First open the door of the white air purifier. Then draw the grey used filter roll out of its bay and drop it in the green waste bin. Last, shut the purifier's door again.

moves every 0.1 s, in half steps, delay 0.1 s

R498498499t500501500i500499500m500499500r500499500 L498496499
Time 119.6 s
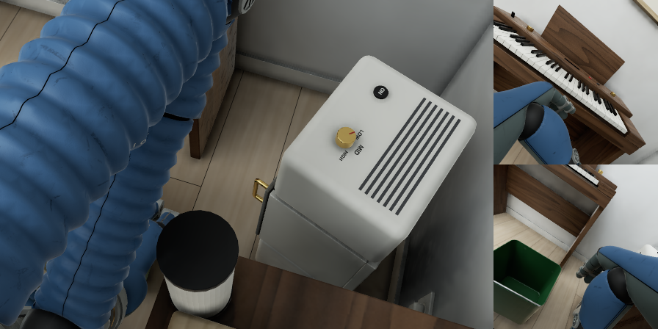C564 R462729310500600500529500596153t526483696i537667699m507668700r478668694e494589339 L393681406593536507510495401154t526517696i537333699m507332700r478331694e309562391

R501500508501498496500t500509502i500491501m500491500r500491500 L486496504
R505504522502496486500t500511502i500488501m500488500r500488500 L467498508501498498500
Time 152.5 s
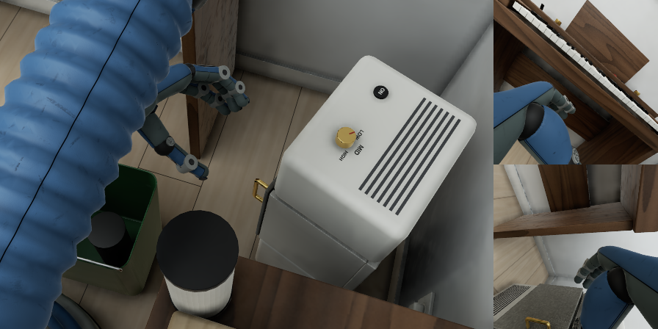C564 R496731375573564475532500595120t526501698i537648700m507648700r478649694e485589342 L373708412594533509511495401154t526517696i537333698m507332700r478331694e295589391

hold
hold
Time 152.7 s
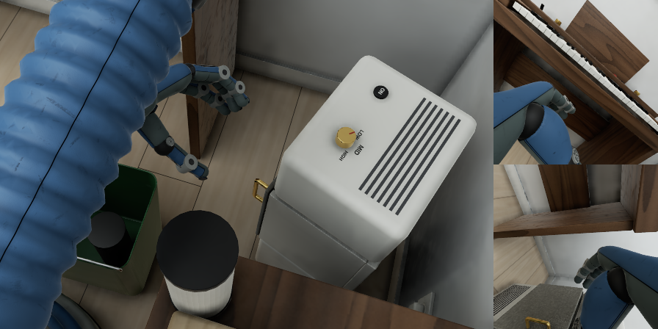C564 R496731375573564475532500595120t526501698i537648700m507648700r478649694e485589342 L373708412594533509511495401154t526517696i537333698m507332700r478331694e295589391

hold
hold
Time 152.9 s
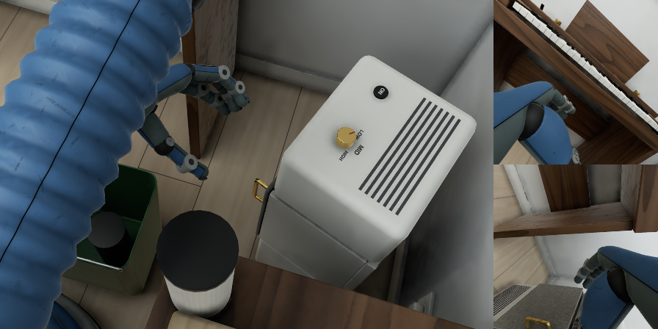C564 R496731375573564475532500595120t526501698i537648700m507648700r478649694e485589342 L373708412594533509511495401154t526517696i537333698m507332700r478331694e295589391

hold
hold
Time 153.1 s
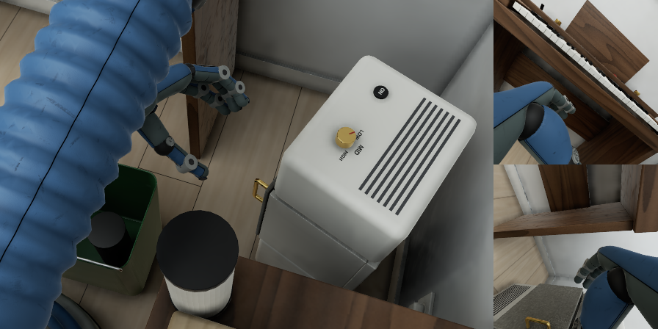C564 R496731375573564475532500595120t526501698i537648700m507648700r478649694e485589342 L373708412594533509511495401154t526517696i537333698m507332700r478331694e295589391

done
